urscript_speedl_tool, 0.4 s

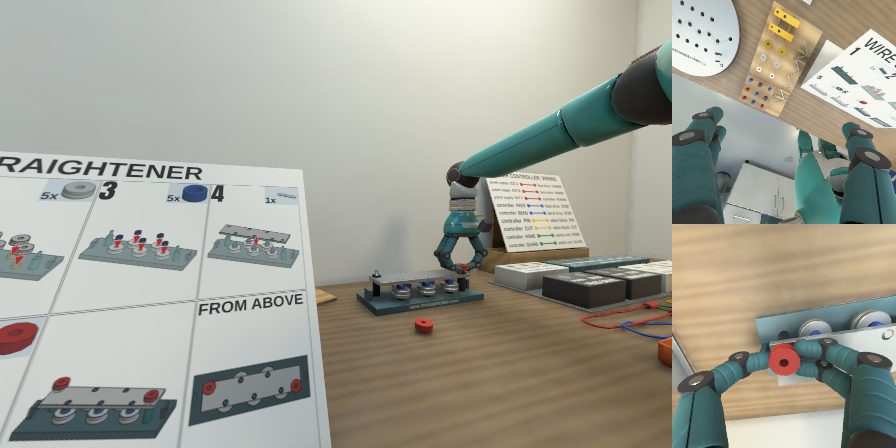R 311 138 550, 1 100 0, -98 0 -20, 20, tips 0 -20 129, 12 18 130, -12 16 130. L -464 -175 7, 0 100 0, 75 0 66, 126, tips 0 75 145, 12 -74 147, -12 -74 147. Base. Head -41 2. Camera 202, 0 4 100, 100 0 0

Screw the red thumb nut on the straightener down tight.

speedl(in_tool([0.001, 0.000, 0.001, 0.00, 0.00, 2.24]), a=5) # right
rq_move(245) # right
set_thumb([0.000, 0.000, 0.000]) # right
set_index([0.000, 0.000, 0.000]) # right
set_middle([0.000, 0.000, 0.000]) # right
speedl(in_tool([0.000, 0.000, 0.000, 0.00, 0.00, 0.00]), a=5) # left
rq_move(0) # left
set_thumb([0.000, 0.000, 0.000]) # left
set_index([0.000, 0.000, 0.000]) # left
set_middle([0.000, 0.000, 0.000]) # left
set_base([0.000, 0.000, 0.000])
set_head([0.00, 0.00])
